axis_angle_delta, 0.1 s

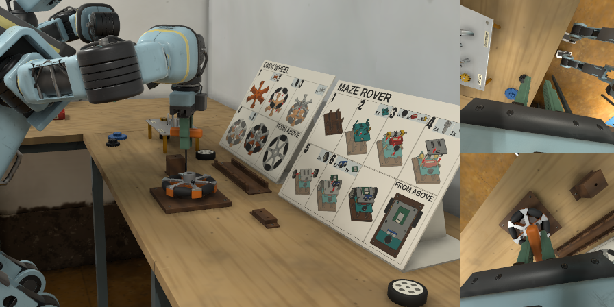R 399 -375 125, 0 0 -100, 64 77 0, 15. L 374 80 162, 0 0 -100, -100 3 0, 26. Base. Camera -154 -1483 430, 50 83 -26, 86 -51 2

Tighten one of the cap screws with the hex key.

right position: 0.0 -0.1 -0.5; rotation: 0.00 -0.01 -1.00 20.8; gripper: 0.0
left position: 0.0 0.0 0.0
base: 0.0 0.0 0.0
